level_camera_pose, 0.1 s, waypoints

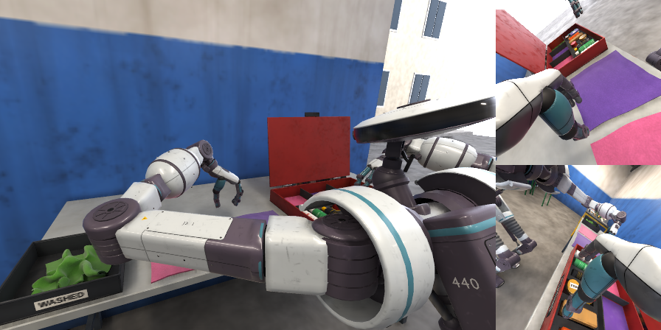R 557 379 968, -19 98 -8, -89 -21 -39, 119, tips 21 -14 152, 30 129 154, 6 130 155. L -73 436 928, -1 100 0, -91 -1 -41, 57, tips 20 -12 153, 30 -89 156, 6 -90 155. Base. Camera 1361, 1 28 96, 100 -2 0
R639595492481598492411479461119t500500500i500500500m500500500 L482609482499600500409499459057t500500500i500500500m500500500 B500500500

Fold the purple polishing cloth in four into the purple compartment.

R639595492481598492411479460118t500500501i500501500 L483609484500600501409500459058t501501500i500501499 B496507500
